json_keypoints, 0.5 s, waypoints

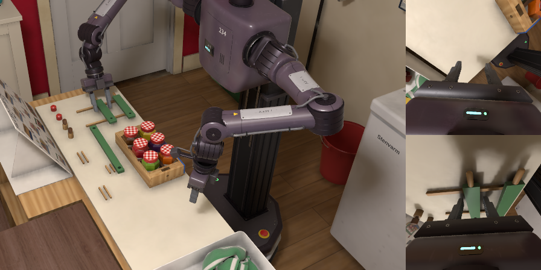R 420 -312 30, 0 42 -91, -100 1 0, 46. L 393 330 139, 0 -18 -98, -76 -63 11, 55. Base. Camera 1030 1237 1280, -44 -63 -64, -85 53 7
{"right": {"points": [419.2, -362.1, 138.8, 452.6, -312.4, 29.7, 386.6, -311.7, 29.8]}, "left": {"points": [392.9, 351.3, 256.9, 364.4, 306.1, 143.0, 422.1, 353.9, 134.5]}, "base": [0.0, 0.0, 0.000]}

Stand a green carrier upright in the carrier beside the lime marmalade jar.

{"right": {"points": [419.4, -363.1, 142.4, 429.7, -312.2, 33.7, 409.5, -312.0, 33.8]}, "left": {"points": [392.8, 351.1, 257.0, 364.3, 305.9, 143.1, 421.9, 353.7, 134.6]}, "base": [0.0, 0.1, 0.000]}
